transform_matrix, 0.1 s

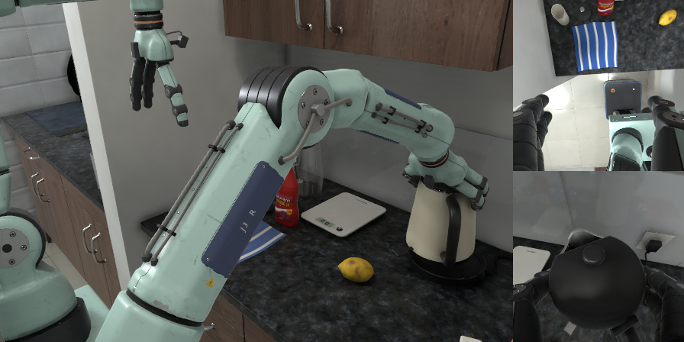R 886 -167 1062, 68 10 -72, 15 -99 0, 115, tips 0 -71 177, 15 65 178, -15 68 178. L 437 305 1259, 0 0 -100, 0 -100 0, 152, tips 0 92 177, 15 -91 178, -15 -91 178. Camera -24 -586 1545, 58 70 -42, 76 -65 -4
right matrix: 0.715 0.146 0.684 0.886 0.102 -0.989 0.104 -0.167 0.691 -0.005 -0.722 1.062; gripper: 0.115; thumb: 0.000 -0.071 0.177; index: 0.015 0.065 0.178; middle: -0.015 0.068 0.178
left matrix: 1.000 0.000 0.000 0.437 0.000 -1.000 0.000 0.305 0.000 0.000 -1.000 1.259; gripper: 0.152; thumb: 0.000 0.092 0.177; index: 0.015 -0.091 0.178; middle: -0.015 -0.091 0.178

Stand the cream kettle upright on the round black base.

right matrix: 0.710 0.148 0.688 0.896 0.106 -0.989 0.104 -0.177 0.696 -0.001 -0.718 1.053; gripper: 0.100; thumb: 0.000 -0.040 0.177; index: 0.015 0.041 0.178; middle: -0.015 0.041 0.178
left matrix: 1.000 0.000 0.000 0.436 0.000 -1.000 0.000 0.305 0.000 0.000 -1.000 1.259
